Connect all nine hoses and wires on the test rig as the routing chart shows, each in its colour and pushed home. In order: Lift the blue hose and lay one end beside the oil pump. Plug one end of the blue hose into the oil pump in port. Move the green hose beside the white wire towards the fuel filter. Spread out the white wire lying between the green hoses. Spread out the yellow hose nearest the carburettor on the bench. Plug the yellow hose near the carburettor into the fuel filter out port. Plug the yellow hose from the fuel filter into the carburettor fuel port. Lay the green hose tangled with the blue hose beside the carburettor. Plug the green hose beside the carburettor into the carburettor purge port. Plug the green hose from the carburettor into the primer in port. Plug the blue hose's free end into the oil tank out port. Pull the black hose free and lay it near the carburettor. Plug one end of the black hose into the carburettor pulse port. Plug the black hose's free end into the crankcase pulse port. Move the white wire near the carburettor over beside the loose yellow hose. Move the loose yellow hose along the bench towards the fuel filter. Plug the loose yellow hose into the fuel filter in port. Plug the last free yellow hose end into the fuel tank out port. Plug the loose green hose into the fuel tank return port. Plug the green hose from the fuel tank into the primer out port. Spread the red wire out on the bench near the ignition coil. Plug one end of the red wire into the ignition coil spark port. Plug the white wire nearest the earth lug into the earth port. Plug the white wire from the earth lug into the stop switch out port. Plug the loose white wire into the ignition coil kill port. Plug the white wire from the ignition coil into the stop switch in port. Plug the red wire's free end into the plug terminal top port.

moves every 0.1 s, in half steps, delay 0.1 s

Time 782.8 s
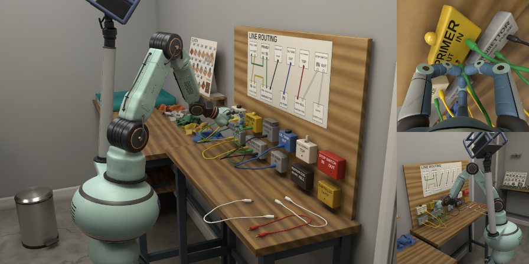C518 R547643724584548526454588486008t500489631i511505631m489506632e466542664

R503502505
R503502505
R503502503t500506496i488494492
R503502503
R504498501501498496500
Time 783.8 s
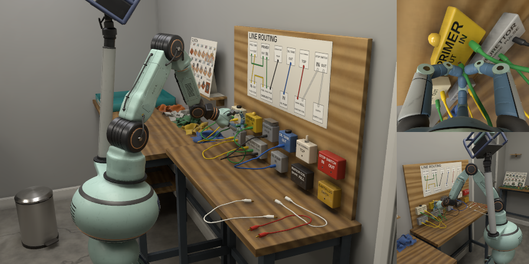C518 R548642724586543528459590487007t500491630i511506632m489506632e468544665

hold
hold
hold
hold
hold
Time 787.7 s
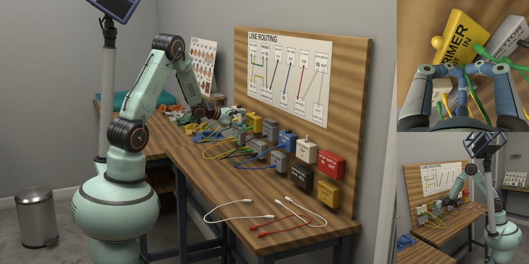C518 R550640725586541529461591487011t500489630i513507632m487507633e468544665

R477454492499500506500t500492502
R463454485494500515500t500498500i503502501m497502501
R451456480492500523500
R455462483493500521500
R468474488494500517500
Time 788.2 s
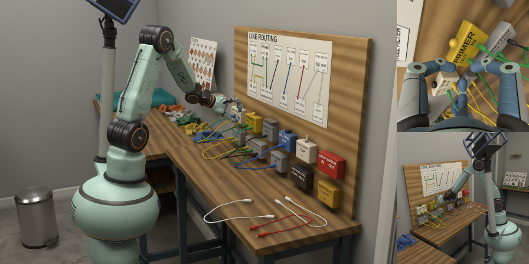C518 R541628721581552528451586483031t500477633i520512633m480512633e458535654

R484488496
R496496501499500504500
hold
hold
R501500480498504501500t500499500i501500500m499500500
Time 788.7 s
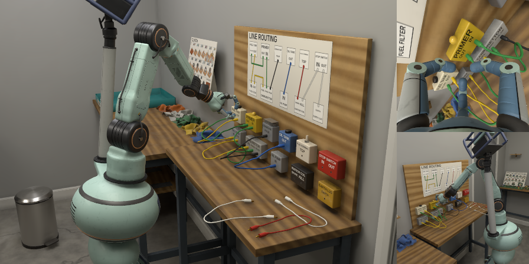C518 R537626720578557527446582482030t500477633i520512633m480512633e454532649

R503500455495510503500
R504500423490518506500
R506502397487524509500
R509506379487530511500
R512508367485534513500
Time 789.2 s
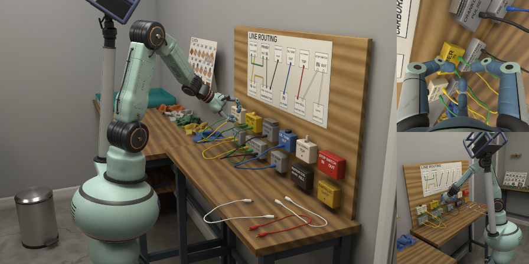C518 R538626705577562514440579484032t500476633i521512633m479512633e451530643

R512510363486536515500
R510512367488538518500
R510508367489542520500
R512504367491544520500
R511504363495546521500
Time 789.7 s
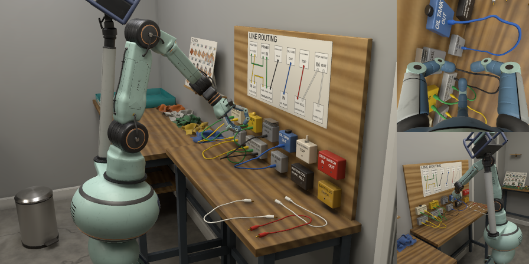C518 R541629664565573479425566501032t500476633i521512633m479512633e448528636

R509506362497546522500
R509506362501546521500
R511506363505548522500
R511504363507548520500
R512504363510548517500
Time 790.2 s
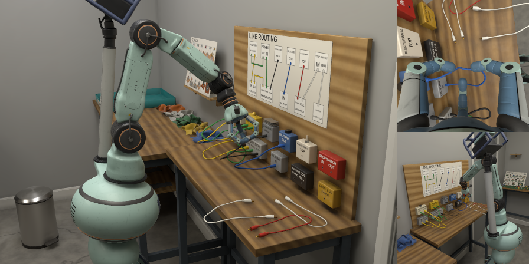C518 R542631630538584461420551531032t500476633i521512633m479512633e450529633

R513506361515548514500
R511508359518546512500
R508508358520542509500
R506510357524540504500
R507516360525536500500
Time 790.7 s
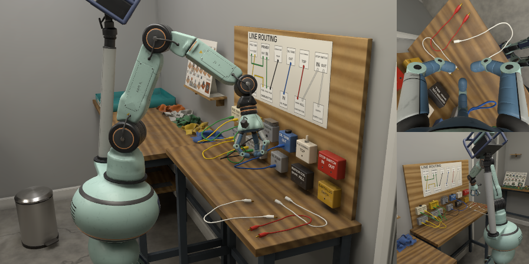C518 R545633589509594467438531573032t500476633i521512633m479512633e463532627

R510528367525532500500
R512548375527528500500
R512568390527524500500
R509582412522518501500
R503584435518512502500
